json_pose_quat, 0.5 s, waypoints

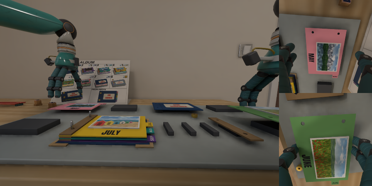R 417 -303 52, 5 5 -100, 100 -4 5, 105, tips 0 -63 146, 12 59 146, -12 59 147. L 584 294 84, 0 1 -100, 100 1 0, 126, tips 0 73 145, 12 -71 147, -12 -71 147. Base. Head 1 6. Camera 187 2 118, 99 2 -10, 2 -100 0
{"right": {"position": [0.417, -0.303, 0.052], "rotation": [0.002, -0.721, -0.692, -0.035], "gripper": 0.105, "thumb": [0.000, -0.063, 0.146], "index": [0.012, 0.059, 0.146], "middle": [-0.012, 0.059, 0.147]}, "left": {"position": [0.584, 0.294, 0.084], "rotation": [0.004, -0.703, -0.711, -0.001], "gripper": 0.126, "thumb": [0.000, 0.073, 0.145], "index": [0.012, -0.071, 0.147], "middle": [-0.012, -0.071, 0.147]}, "base": [0.000, 0.000, 0.000], "head": [0.021, 0.101]}

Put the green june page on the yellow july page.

{"right": {"position": [0.408, -0.201, 0.076], "rotation": [0.003, -0.718, -0.696, -0.034], "gripper": 0.090, "thumb": [0.000, -0.054, 0.147], "index": [0.012, 0.053, 0.147], "middle": [-0.012, 0.051, 0.148]}, "left": {"thumb": [0.000, 0.073, 0.146]}, "head": [0.023, 0.101]}
